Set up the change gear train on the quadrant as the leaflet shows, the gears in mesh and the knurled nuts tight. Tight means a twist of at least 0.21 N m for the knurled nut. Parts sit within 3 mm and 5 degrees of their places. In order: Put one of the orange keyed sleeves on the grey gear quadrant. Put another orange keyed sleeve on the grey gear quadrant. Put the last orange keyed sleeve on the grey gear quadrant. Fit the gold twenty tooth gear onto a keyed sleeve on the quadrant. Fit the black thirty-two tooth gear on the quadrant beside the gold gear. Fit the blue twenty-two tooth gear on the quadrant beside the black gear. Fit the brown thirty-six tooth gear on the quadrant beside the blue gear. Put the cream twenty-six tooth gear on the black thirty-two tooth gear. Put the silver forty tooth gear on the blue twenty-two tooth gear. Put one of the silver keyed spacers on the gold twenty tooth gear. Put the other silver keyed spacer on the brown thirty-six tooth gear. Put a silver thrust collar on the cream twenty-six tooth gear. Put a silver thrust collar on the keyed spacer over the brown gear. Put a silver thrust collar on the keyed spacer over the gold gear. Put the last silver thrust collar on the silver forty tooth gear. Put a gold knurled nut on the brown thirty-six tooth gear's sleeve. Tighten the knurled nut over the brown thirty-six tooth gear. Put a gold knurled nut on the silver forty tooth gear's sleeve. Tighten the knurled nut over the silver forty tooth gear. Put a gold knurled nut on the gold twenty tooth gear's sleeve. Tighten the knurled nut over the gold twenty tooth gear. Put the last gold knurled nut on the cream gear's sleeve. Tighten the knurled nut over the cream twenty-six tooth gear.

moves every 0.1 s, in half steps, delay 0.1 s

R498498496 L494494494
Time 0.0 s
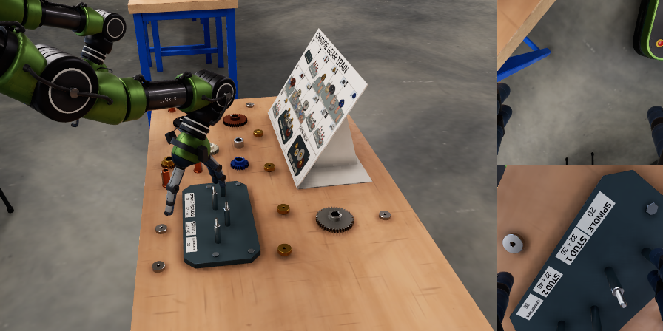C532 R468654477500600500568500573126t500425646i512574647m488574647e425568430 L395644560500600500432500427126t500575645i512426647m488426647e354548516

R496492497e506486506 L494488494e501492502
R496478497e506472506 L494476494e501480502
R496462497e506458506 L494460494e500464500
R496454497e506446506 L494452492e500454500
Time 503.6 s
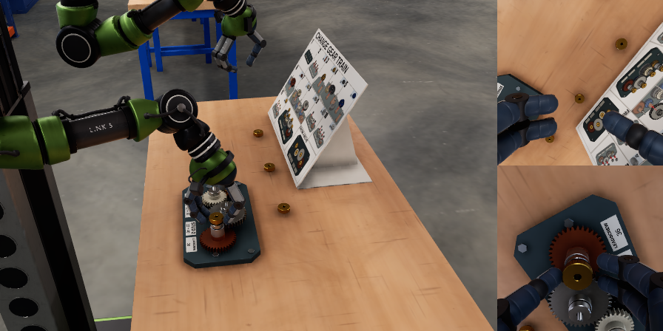C532 R481650451498600500402498518032t500475645i512524646m488524646e392581412 L494607543499600500579500561038t500528630i512473630m488473631e401587540

R503496501502436495500
R502496499
hold
hold
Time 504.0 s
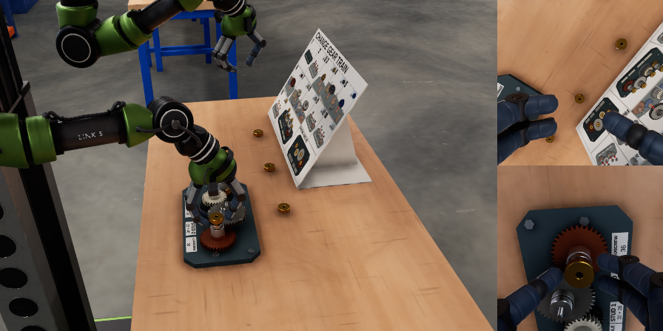C532 R481649451500600500401500483032t500475645i512524646m488524646e386580414 L494607544500600500579500561038t500528630i512473630m488473631e401587540

hold
hold
Rt500505500i500495500m500496500
hold
hold
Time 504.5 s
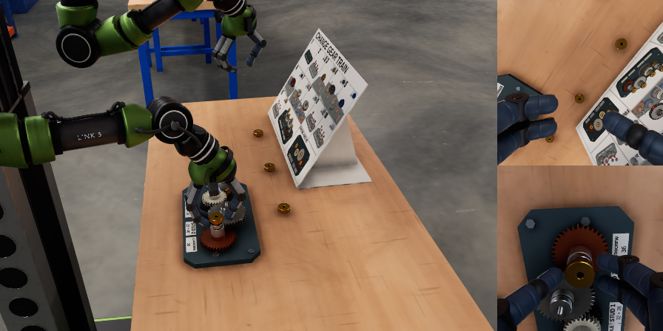C532 R482649451501600500402501482031t500475645i512524646m488523646e386580414 L494607543500600500579500561038t500528630i512473630m488473631e401587540

Ri500495500m500496500
Rt500499500i500495500
Rm500496501
R497500499500514500500i500501500m500496501
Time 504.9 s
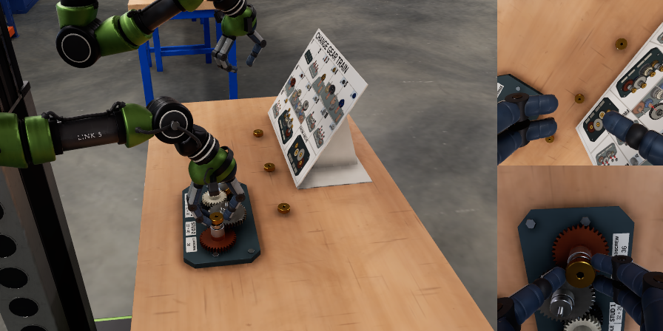C532 R482649451501600500402501482023t500478646i512519647m488518646e386580414 L494607544499600500579500561038t500528630i512473630m488473631e401587540

R500500500500544500500m500496500
R500500500500574500500m500494500
R500500500500592500500t500505499i500496499m500497499
R502500499499602498500t500509497i500492498m500495498
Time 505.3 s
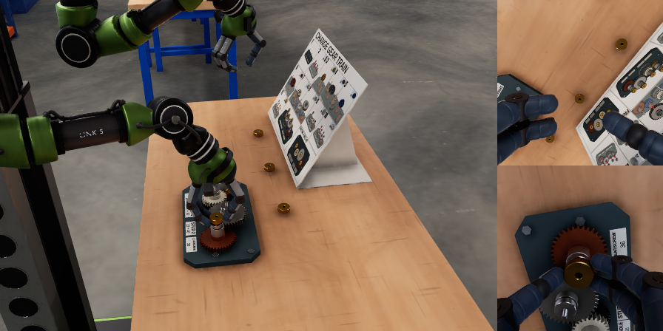C532 R481649451500600500400500500023t500477646i512519647m488515647e388580412 L494607544500600500579500561038t500528630i512473630m488473631e401587540

R502500499499604498500t500507498i500494499m500497498
R500500500499606498500t500507498i500496499m500496498
R500498500499604498500t500508498i500495499m500494498
R500498500499604498500t500509497i500493498m500493497
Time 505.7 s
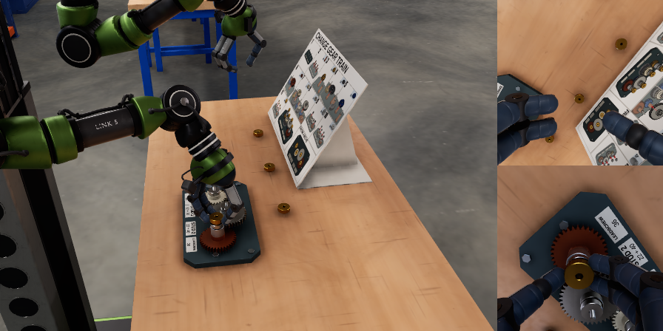C532 R482650451500600500415500552020t500478645i512516646m488515647e396583412 L494607544499600500579500561038t500528630i512473630m488473631e401587540

R498500501498604501500
R498500501498606501500
R498498501498606501500t500509497
R498498501498590501500t500511496i500493497m500492497
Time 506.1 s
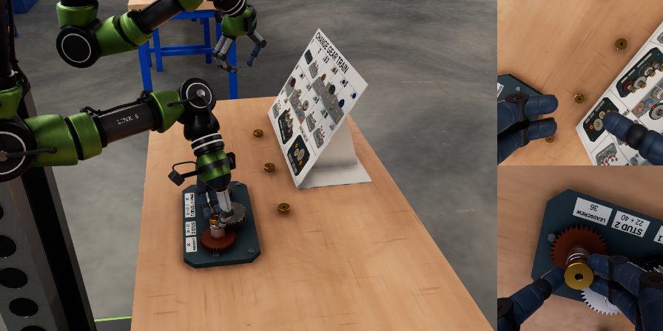C532 R482650451500600500457500590019t500478645i512515646m488515646e404585417 L494607543499600500579500561038t500528630i512473630m488473631e401587540

R498498501498560501500t500512496i500492497m500491497
Rt500513496m500490497
hold
hold
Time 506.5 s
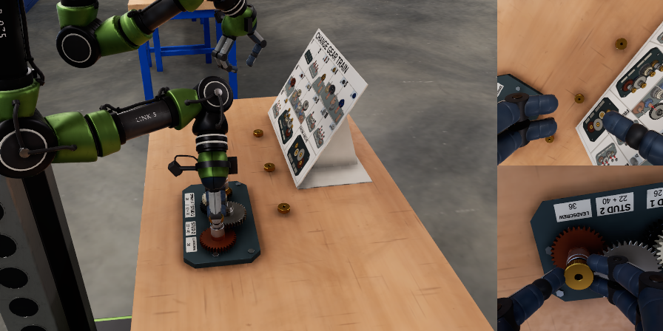C532 R482650451500600499494501600019t500479645i512515646m488514646e409587421 L494608544499600500579500561038t500528630i512473630m488473631e401587540

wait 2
Rt500507498i500496499m500495498
Rt500501500i500499500m500499500
Rt500499500i500501500m500501500
Rt500498500i500503500m500503500
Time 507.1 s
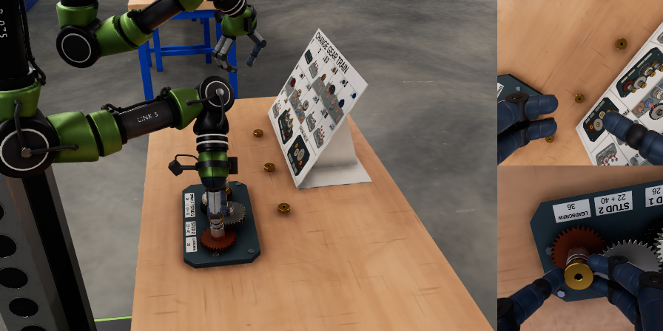C532 R482649451500600499495501600020t500478645i512515646m488515646e409587422 L494607543499600500579500561038t500528630i512473630m488473631e401587540

Rt500497500i500504500m500504500
Rt500497500i500504500m500504500
Rt500497500i500503500
Rt500499500i500505500m500506500
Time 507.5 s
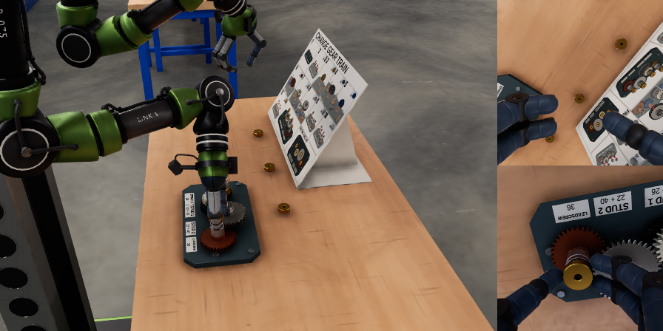C532 R482649451500600499496501600027t500475645i512519646m488518647e410587422 L494607544499600500579500561038t500528630i512473630m488473631e401587540

Rt500501500
hold
R497498499502484499500i500502500
R498498501502446499500
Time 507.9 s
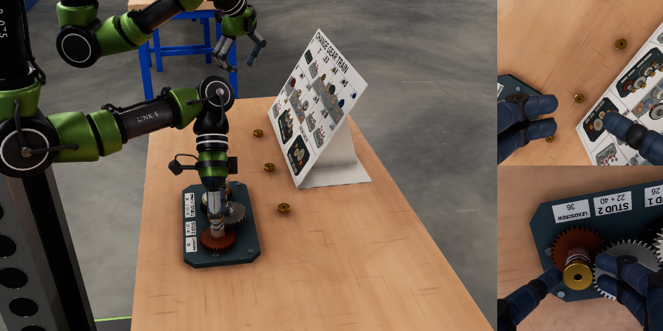C532 R482649451500600499496501600032t500474645i512523646m488524647e410587422 L494607544499600500579500561038t500528630i512473630m488473631e401587540

R498500501500410500500
R497500499500386500500
R497500499499394498500
R499498498501428497500
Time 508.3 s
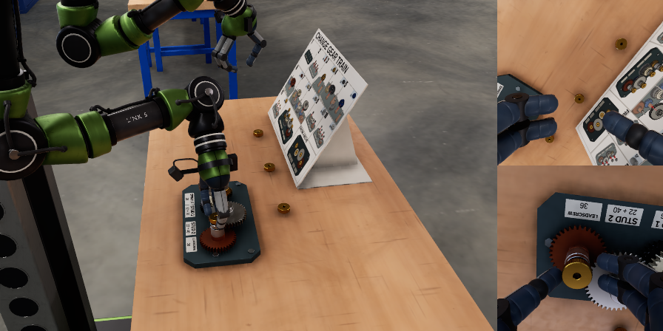C532 R482650452499600500459500591032t500475645i512524646m488524647e405586418 L494607544499600500579500561038t500528630i512473630m488473631e401587540

R499498498
hold
hold
hold
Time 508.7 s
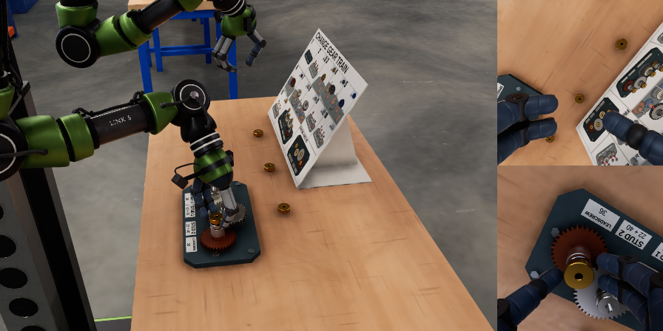C532 R482649451500600500433500574032t500475645i512524646m488524647e400584414 L494607543500600500579500561038t500528630i512473630m488473631e401587540

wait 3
R497500499
hold
R497500499
hold
hold
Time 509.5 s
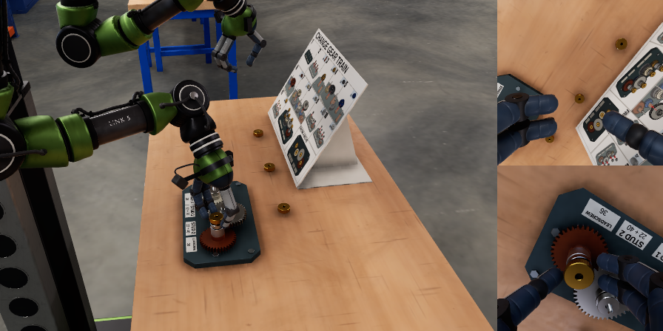C532 R482650451500600500433500574032t500475645i512524646m488524647e400584414 L494607544499600500579500561038t500528630i512473630m488473631e401587540

Rt500505500i500496500m500495500
hold
Rt500505500i500496500m500495500
Rt500499500i500496500m500495500
Rt500499500i500496500m500495500
Ri500496500m500495500
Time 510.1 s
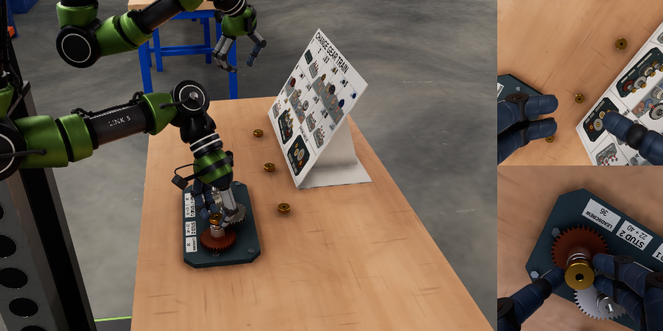C532 R482650451500600500433500574024t500478646i512520646m488519647e400584414 L494607543499600500579500561038t500528630i512473630m488473631e401587540

Ri500496500m500495500
Ri500495500m500499500
R497500499500506500500t500503499i500499500m500497499
R497498499500522500500t500512496i500493497m500492496
R497498499500536500500t500517494i500490496m500488495
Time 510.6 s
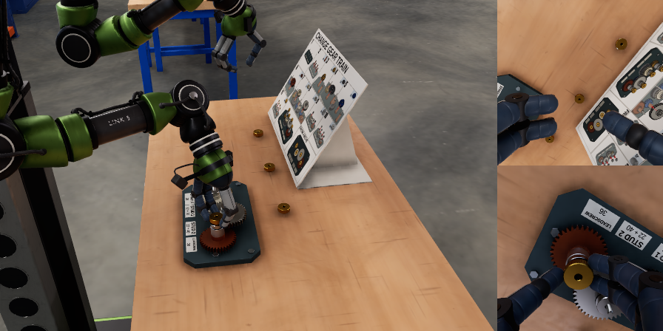C532 R482650451500600500433500575022t500477646i512516647m488515647e400584414 L494607544500600500579500561038t500528630i512473630m488473631e401587540

R497498499500546500500i500490496
R498498501498548501500t500516494i500490496m500487495
R498498501498550501500t500517493i500488495m500485494
R497498499498552501500t500519492i500487495m500484493
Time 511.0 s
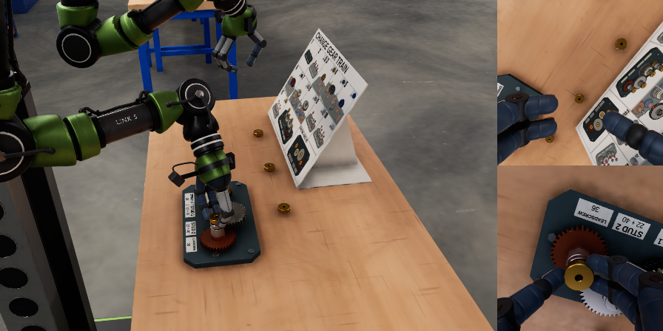C532 R482650451500600500451500587019t500479645i512515646m488515646e403585416 L494608543499600500579500561038t500528630i512473630m488473631e401587540

R497498499500552500500t500520492i500486495m500483493
R497496499500552500500
R497496499500552500500
R497498499500546500500
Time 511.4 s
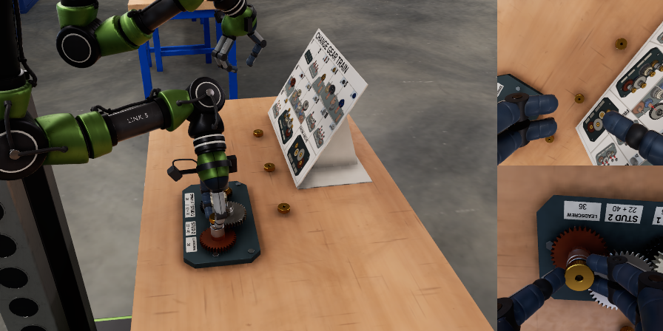C532 R482650451500600500476500597018t500479645i512514646m488515646e407586419 L494607544499600500579500561038t500528630i512473630m488473631e401587540

hold
hold
Ri500488495m500481492
hold
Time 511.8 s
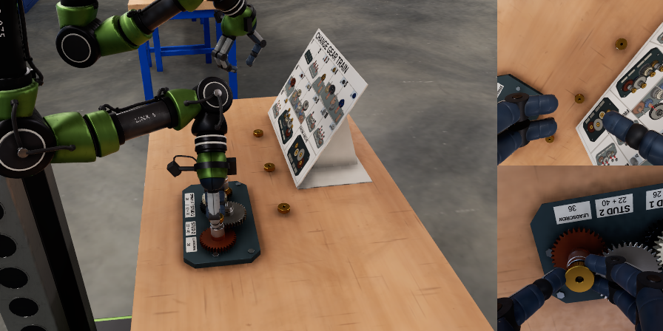C532 R481650451500600500495500600018t500480645i512513646m488516647e409587421 L494607544500600500579500561038t500528630i512473630m488473631e401587540

hold
Rt500511496i500494497m500489496
Rt500501500i500499500m500499500
Rt500499500i500501500m500501500
Rt500497500i500502500m500502500
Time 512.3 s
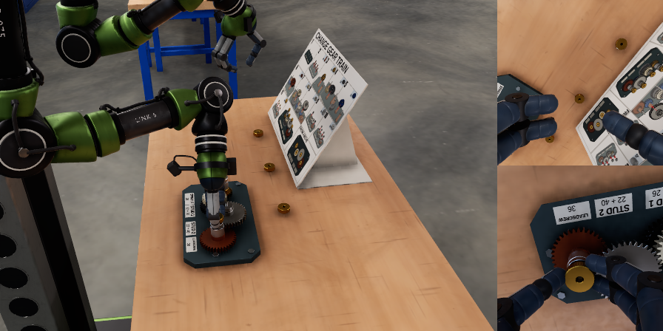C532 R481650451500600500496500600020t500479645i512514646m488517647e409587421 L494607544500600500579500561038t500528630i512473630m488473631e401587540

Rt500497500i500504500m500503500
Rt500493500i500511500m500510500
Rt500493500i500513500
Rt500497500i500510500m500507499
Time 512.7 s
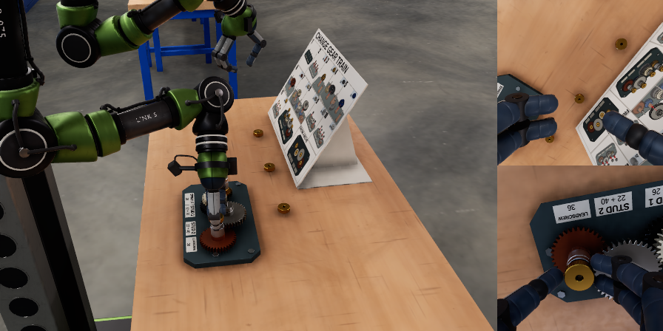C532 R482650451500600500496500600031t500473645i512521646m488523647e409587421 L494607544499600500579500561038t500528630i512473630m488473631e401587540

R497498499i500504500
hold
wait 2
R499492498500494500500t500498500i500502500m500502500
R499484498500486500500
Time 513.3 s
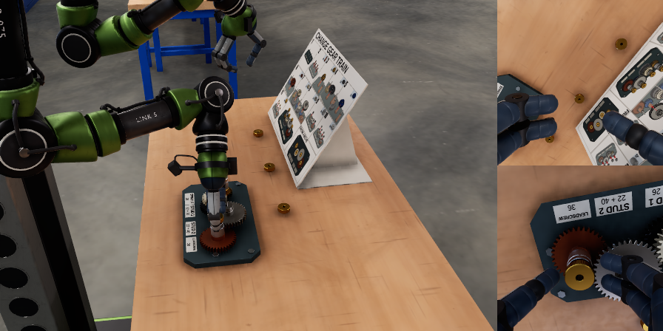C532 R482649451500600500496500600039t500472645i512527646m488527646e409587421 L494607544499600500579500561038t500528630i512473630m488473631e401587540

R499470498499474498500
R498460501499462498500
R501456502499456498500
R503456505500454500500
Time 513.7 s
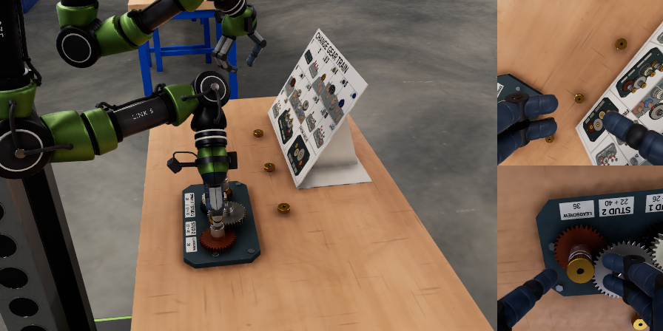C532 R482646451500600500484500599042t500470645i512529646m488529646e407586420 L494608544499600500579500561038t500528630i512473630m488473631e401587540

R509462509500452500500
R517470516500452500500
R529482525500452500500
R539492536500452500500
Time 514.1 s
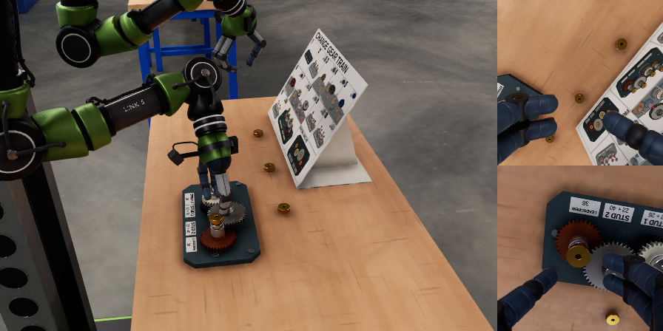C532 R483640452500600500459500591042t500470645i512529646m488529646e406586418 L494607544499600500579500561038t500528630i512473630m488473631e401587540

R548498543500452500500
R551502545499452498500
R554502546501452497500
R553502544501452497500
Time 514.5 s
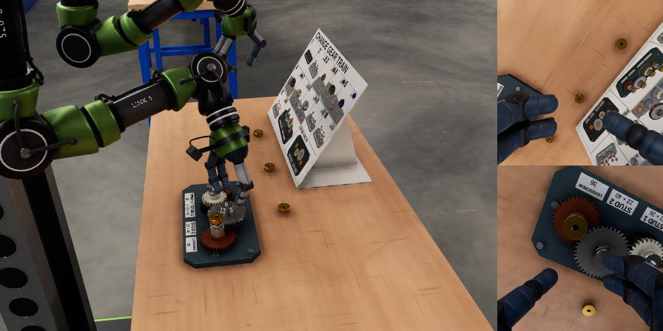C532 R490639458500600499437500578042t500470645i512529646m488529646e410587421 L494607544499600500579500561038t500528630i512473630m488473631e401587540

R554500546502454499500
R554500546500454500500
R556500545500452500500
R555500543500452500500
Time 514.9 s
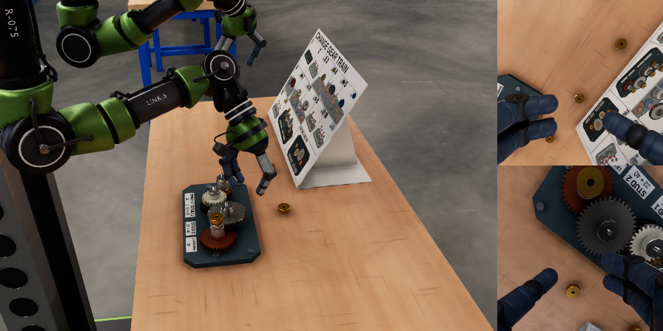C532 R499639465500600500419500559042t500470645i512529646m488529646e415587425 L494607544499600500579500561038t500528630i512473630m488473631e401587540

R554500542502452499500
R555500543501452497500
R555508543501454497500
R555516543501454497500
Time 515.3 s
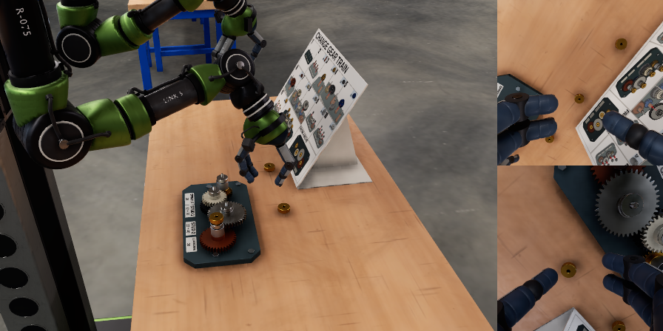C532 R508640472500600499407500536042t500470645i512529646m488529646e421588429 L494608544499600500579500561038t500528630i512473630m488473631e401587540

R547536538502460499500
R536552530502466499500
R524560519502478499500
R510558511
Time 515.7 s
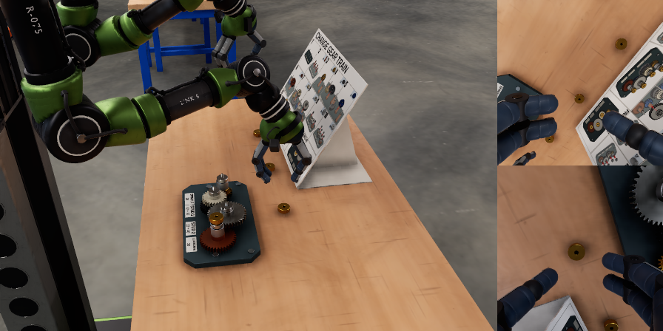C532 R516645479500600500401500513042t500470645i512529646m488529646e427587433 L494607544499600500579500561038t500528630i512473630m488473631e401587540

R502548504
R498540501
R497528499
R499518498
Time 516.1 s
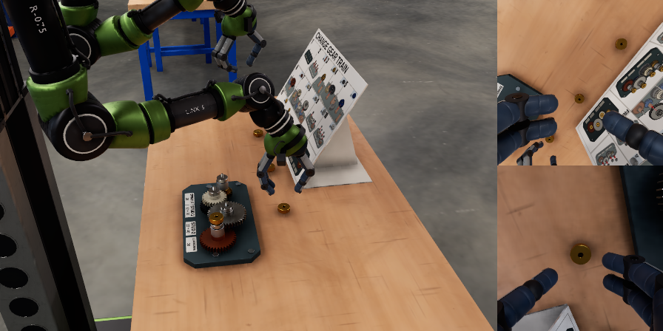C532 R518653480500600500400500508042t500470645i512529646m488529646e428587434 L494607544499600500579500561038t500528630i512473630m488473631e401587540

hold
hold
hold
hold
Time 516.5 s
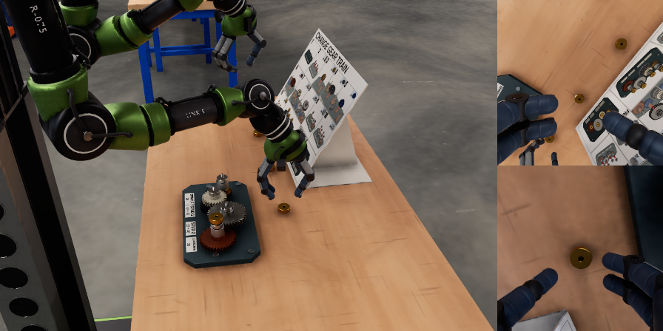C532 R518655480500600500400500508042t500470645i512529646m488529646e429587434 L494608544499600500579500561038t500528630i512473630m488473631e401587540

R496510502
R496520502
R496532502
R497538499
R498538501
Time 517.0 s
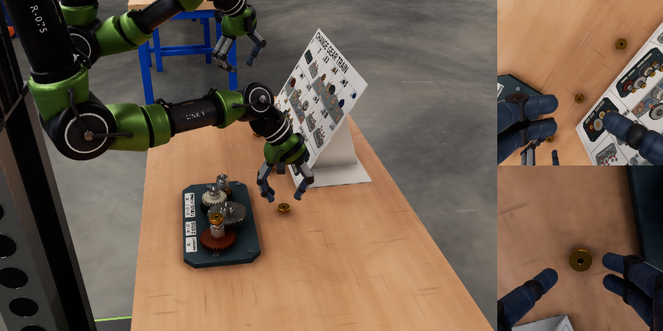C532 R518658480500600500400500508042t500470645i512529646m488529646e429587435 L494607544500600500579500561038t500528630i512473630m488473631e401587540

R498536501
R500528500
R500522500
R500514500
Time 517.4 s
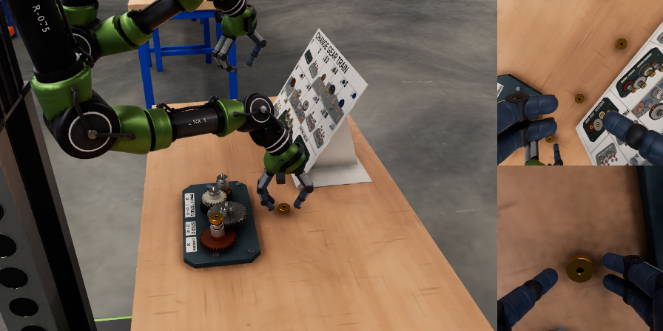C532 R518664480500600500400500508042t500470645i512529646m488529646e430587435 L494607544499600500579500561038t500528630i512473630m488473631e401587540

R499510498
hold
hold
hold
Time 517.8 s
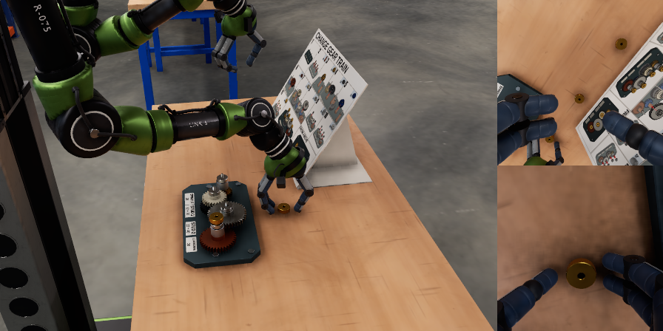C532 R518666480500600500400500508042t500470645i512529646m488529646e431587436 L494607544500600500579500561038t500528630i512473630m488473631e401587540

Rt500503500i500496500m500497500
Rt500504500m500496500
Ri500496500
Rt500504500i500496500m500496500
Rt500504500i500496500m500496500
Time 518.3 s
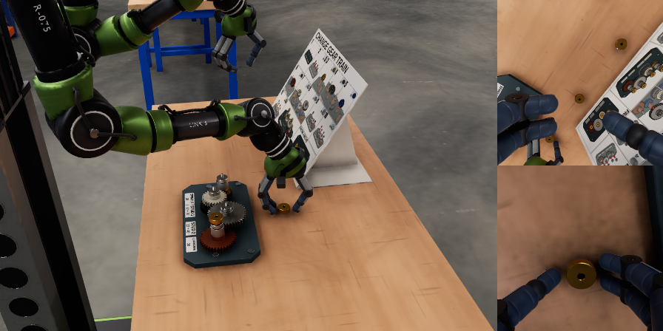C532 R518666480500600500400500508036t500473645i512526646m488526646e431587436 L494607544499600500579500561038t500528630i512473630m488473631e401587540

Rt500504501i500496501m500496501
Rt500504501i500496501m500496501
Rt500504500i500496500m500496500
Rt500505500i500494500m500494500
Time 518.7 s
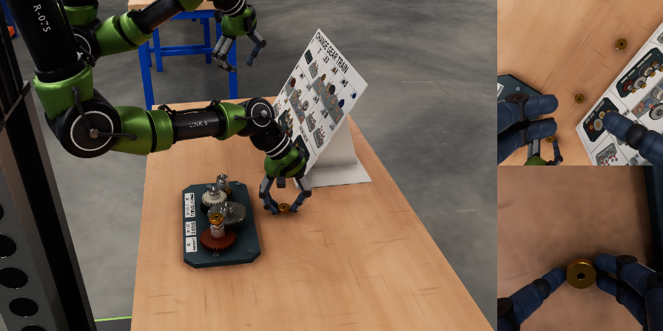C532 R518666480500600500400500508027t500478646i512522647m488522647e431587436 L494607544500600500579500561038t500528630i512473630m488473631e401587540

Rt500506500i500494500m500494500
Rt500502500i500495500m500495500
Rt500503499i500498499m500498499
Rt500507497i500494498m500495498
Rt500513495i500491497m500492497
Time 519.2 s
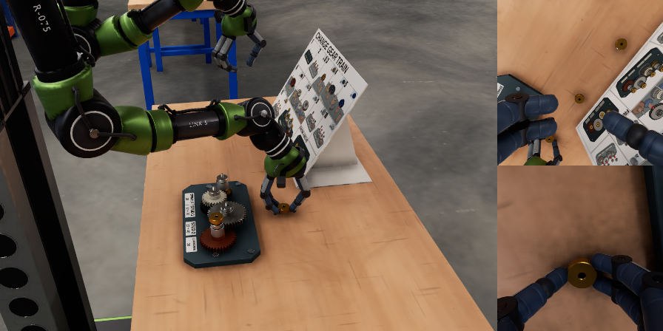C532 R518666480500600500400500508021t500480646i512519647m488518647e431587436 L494607544500600500579500561038t500528630i512473630m488473631e401587540

Rt500513494i500490496m500490496
Rt500513495i500489496
hold
R498498501
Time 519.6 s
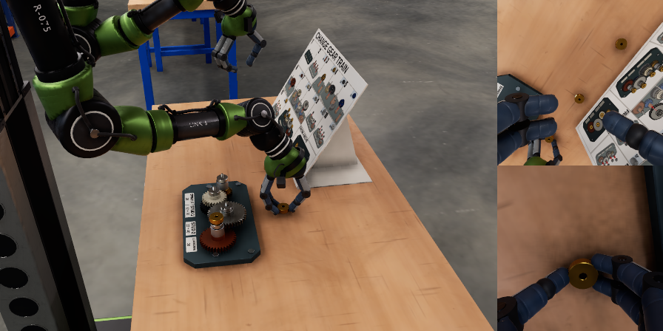C532 R518666480500600500400500508019t500483645i512519646m488518646e431587436 L494607544499600500579500561038t500528630i512473630m488473631e401587540

R498492501m500490497
R498482501
R498468501
R496454502
R494448501500498500500
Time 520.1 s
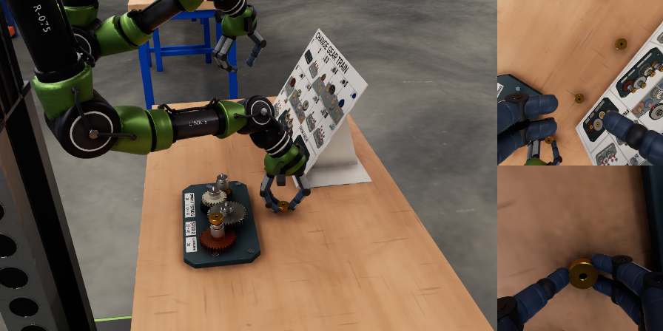C532 R518664481500600500400500509019t500483645i512519646m488518646e430587435 L494608544499600500579500561038t500528630i512473630m488473631e401587540

R492444498
R485446492500496500500
R480448488500494500500
R475452486498490501500
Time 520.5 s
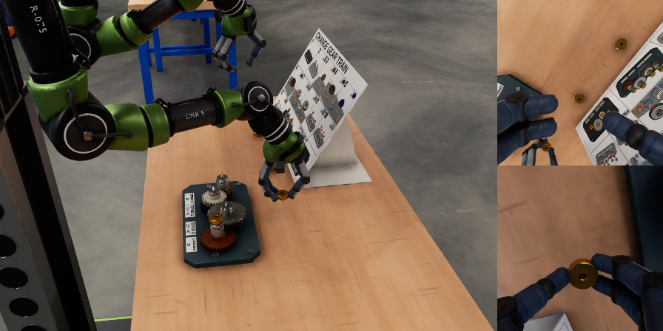C532 R517656481501600500400501507018t500483645i512519646m488518646e428587434 L494607544499600500579500561038t500528630i512473630m488473631e401587540

R472454485498488501500
R469458485498488501500
R468458483500488500500
R465460480501488502500
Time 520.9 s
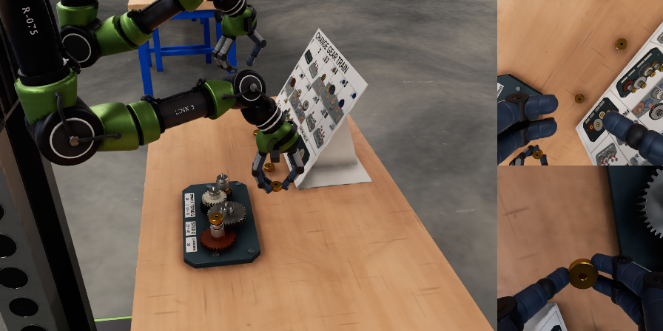C532 R513649478500600500400500502018t500483645i512519646m488518646e423588431 L494607544499600500579500561038t500528630i512473630m488473631e401587540

R462462479501486502500
R456468476499484503500
R455476474498484501500
R452484473498484501500
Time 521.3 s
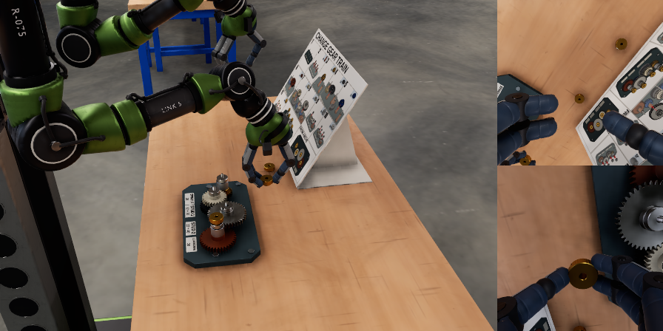C532 R507643475500600500400500494018t500483645i512519646m488518646e418588427 L494607544499600500579500561038t500528630i512473630m488473631e401587540

R453490475500482500500
R450494474500482500500
R447496473500482500500t500511496
R448498475499482503500
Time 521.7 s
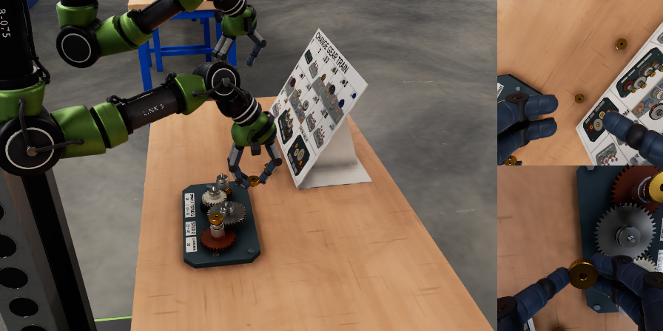C532 R500641471500600499401499485018t500483645i512519646m488518646e410587422 L494607544499600500579500561038t500528630i512473630m488473631e401587540

R452498478499482503500
R452502478499482503500
R455504479500482500500
R461512482500486500500
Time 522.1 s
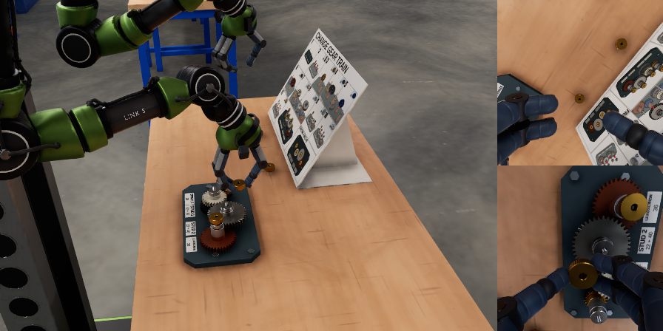C532 R492641468499600499403498475019t500483645i512519646m488518646e403585418 L494607544499600500579500561038t500528630i512473630m488473631e401587540

R471518488500490500500
R483522493
R491522496
R497518499
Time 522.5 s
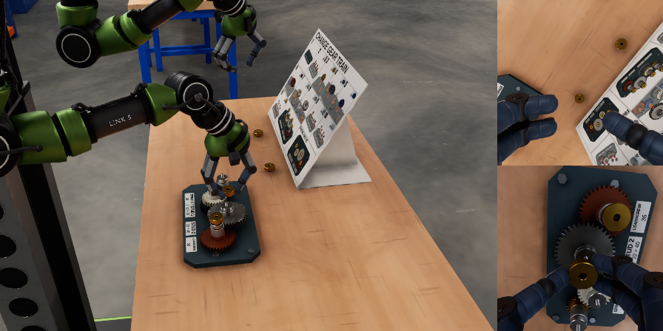C532 R488643465499600499405498469019t500483645i512519646m488518646e398584415 L494607544500600500579500561038t500528630i512473630m488473631e401587540

R498512501
hold
hold
R497500499
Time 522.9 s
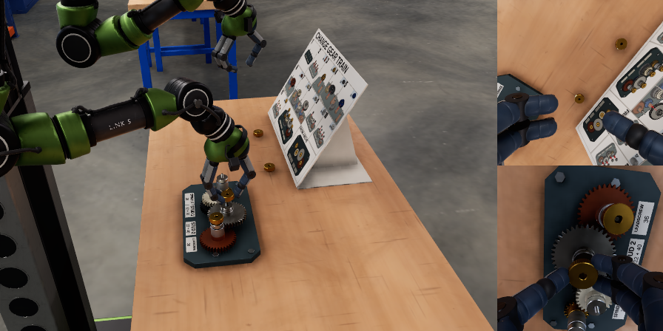C532 R487646465499600499405498469019t500483645i512519646m488518646e398584415 L494607544499600500579500561038t500528630i512473630m488473631e401587540

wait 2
R497500499501500502500
hold
R495500498
R493502499499500503500
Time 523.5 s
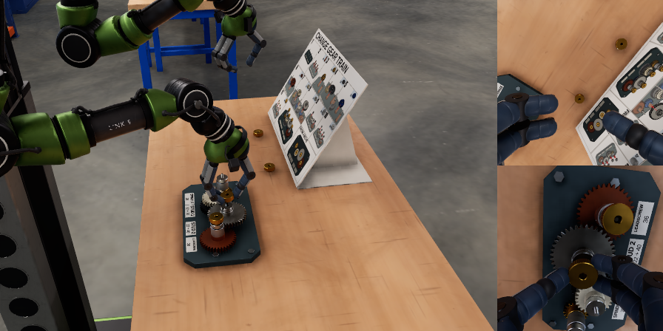C532 R487646465498600499405498469019t500483645i512519646m488518646e398584415 L494607544499600500579500561038t500528630i512473630m488473631e401587540

hold
hold
hold
hold
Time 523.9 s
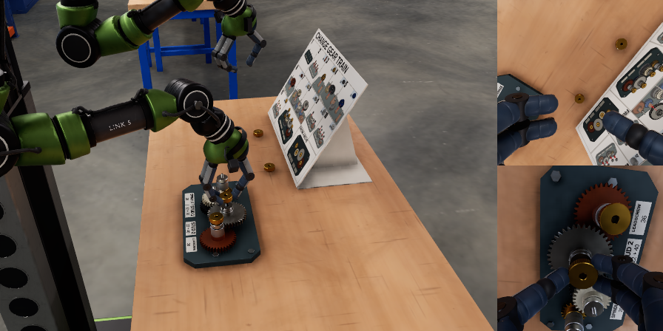C532 R486646465497600499405496469019t500483645i512519646m488518646e398584415 L494607544499600500579500561038t500528630i512473630m488473631e401587540

R498500501
R498502501502500499500
R498504501
R497504499
R497504499
hold
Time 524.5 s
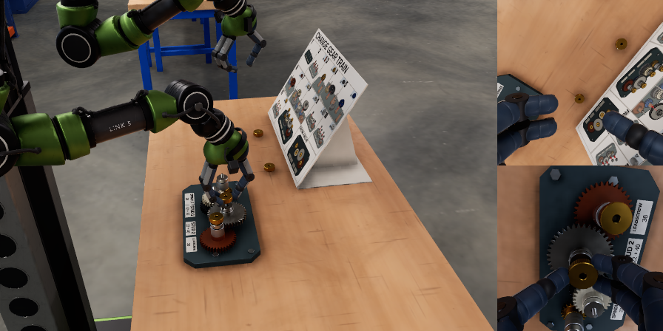C532 R486647465497600499405497469019t500483645i512519646m488518646e398584415 L494607544499600500579500561038t500528630i512473630m488473631e401587540

R498504501
R498506501
hold
hold
